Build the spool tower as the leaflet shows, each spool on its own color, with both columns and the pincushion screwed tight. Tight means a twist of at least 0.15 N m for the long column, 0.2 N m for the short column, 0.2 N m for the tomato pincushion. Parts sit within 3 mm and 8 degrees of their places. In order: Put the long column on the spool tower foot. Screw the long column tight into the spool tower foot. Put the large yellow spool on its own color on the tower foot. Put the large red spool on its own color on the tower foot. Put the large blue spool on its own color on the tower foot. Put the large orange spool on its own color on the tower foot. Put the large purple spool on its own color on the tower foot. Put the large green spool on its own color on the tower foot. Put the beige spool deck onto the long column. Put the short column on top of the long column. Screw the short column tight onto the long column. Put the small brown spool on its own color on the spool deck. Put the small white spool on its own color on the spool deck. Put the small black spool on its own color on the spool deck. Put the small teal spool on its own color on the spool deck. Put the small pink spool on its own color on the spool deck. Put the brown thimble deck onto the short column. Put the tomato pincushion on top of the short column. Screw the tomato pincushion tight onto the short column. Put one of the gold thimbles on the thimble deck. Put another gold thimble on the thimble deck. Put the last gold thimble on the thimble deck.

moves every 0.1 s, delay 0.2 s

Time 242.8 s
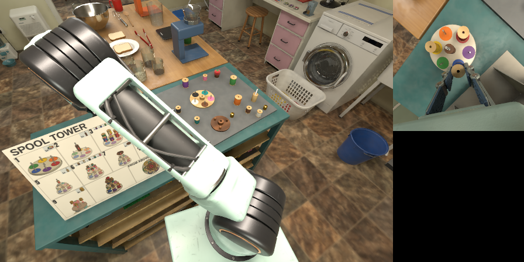C554 R401648371502598518600499496033e459540306 E482554

hold
hold
hold
R500502500
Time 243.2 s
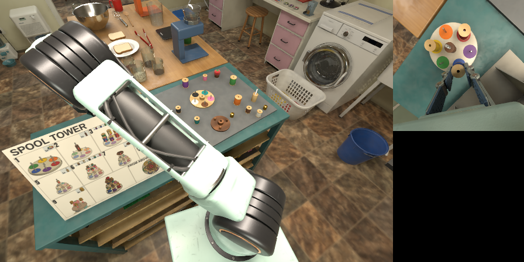C554 R401650371502598518600499496033e458541306 E482554

R500504500
R499506500
R499508500
R500513500
R500518499
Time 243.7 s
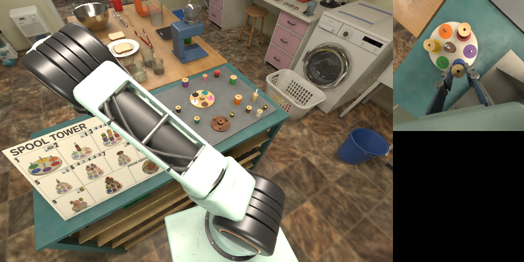C554 R401651371502598518600499496033e457542306 E482554

R500518500
R500514500
R500508500
hold
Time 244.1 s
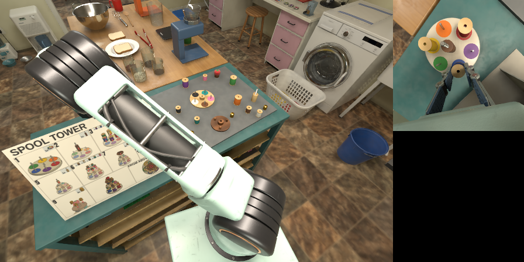C554 R401658371502598518600499496033e456545307 E482554

R500500499
hold
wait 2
R500499500500500500515
R499497500500500500511
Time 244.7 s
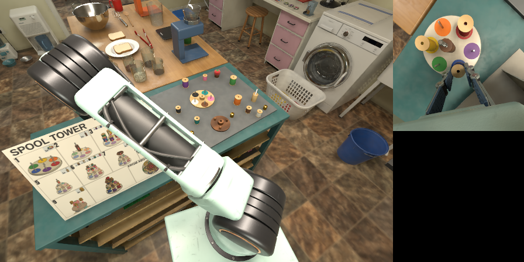C554 R401660371502598518600499496033e455546307 E482554

R499489500
R500482500
R501478500
R503476502500500500506
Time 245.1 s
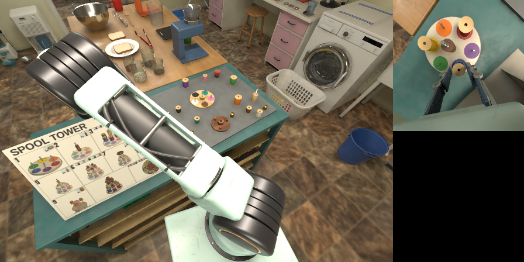C554 R401657371501598518600499496044e456545307 E482554

R513474509
R524475517
R535482524
R542490528501500500500
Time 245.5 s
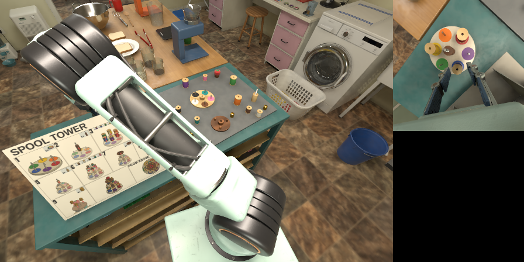C554 R405646374501598518600499496050e460539306 E482554

R545495530
R545499530
R545501531501500499500
R546502530502500499500
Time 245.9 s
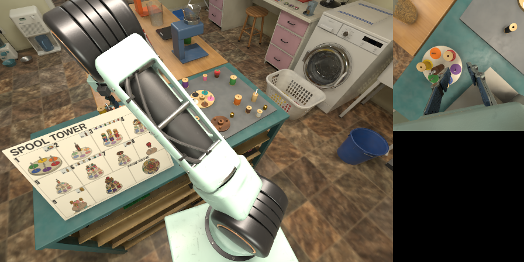C554 R423642386501598519600500497050e468532311 E482554

R547502529
R548501528502500500500
R548501525
R549501523502500500500
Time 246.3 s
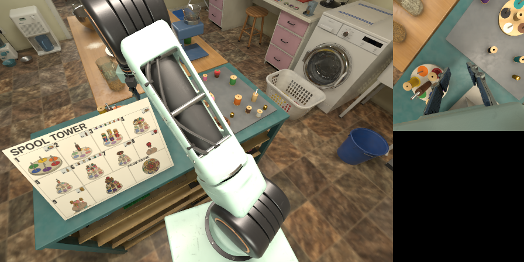C554 R445643401501598521600499497050e479530319 E482554

R551502522
R551502520501499499500
R552501518502499499500
R553501515
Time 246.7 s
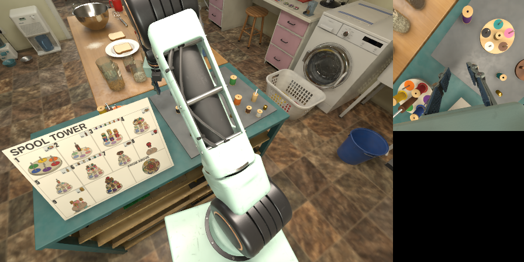C554 R465643410501597523600500497050e487528324 E482554

R553502513502500500500
R553503511
R553504507501500500500
R553504504502500500500
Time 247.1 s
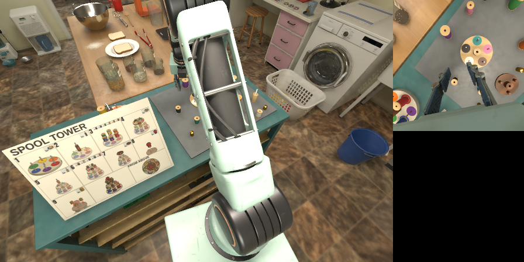C554 R488644417501597525600499498050e498526328 E482554

R554504501
R555504500501500499500
R555504499501500499500
R555505498501500500500
